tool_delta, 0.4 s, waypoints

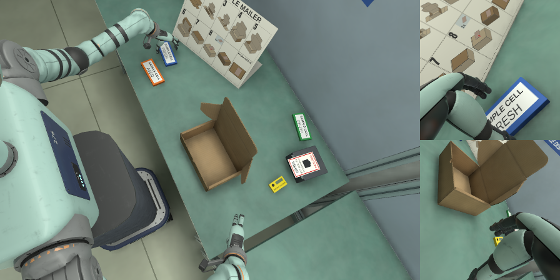R 181 831 -22, 15 98 8, 30 -12 94, 81, tips 13 -10 103, 18 89 104, 3 90 105. L -81 935 756, -1 100 0, -93 -1 -36, 74, tips 13 4 104, 17 -82 105, 4 -82 105. Base. Camera 971, 12 94 33, 99 -12 0

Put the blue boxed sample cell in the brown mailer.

R500500500i500500500m500500500 L500500516500500500499i500500500m500500500
